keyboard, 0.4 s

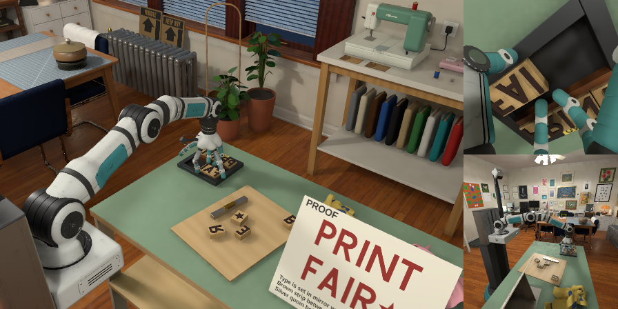R -81 1014 1441, -4 100 -2, 63 4 77, 56, tips 0 -58 146, 112 -36 129, 14 21 148, -14 21 147, -111 -36 130. Base. Camera 1044, 1 56 83, 100 -1 0

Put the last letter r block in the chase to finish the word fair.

> r3 s1 x1 ring -1 0 -1
